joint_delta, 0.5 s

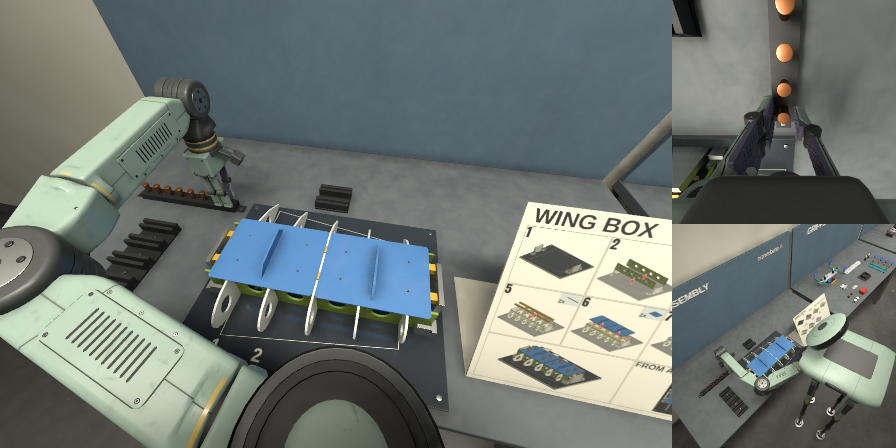R joints -72 99 85 83 81 96 89, 728 285 33, 0 0 -100, 98 -20 0, 25. Torso joints 605. Base. Head 0 49. Camera 234 0 482, 66 0 -75, 0 -100 0

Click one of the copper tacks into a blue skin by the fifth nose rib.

R500500500500500500500475 B500500500
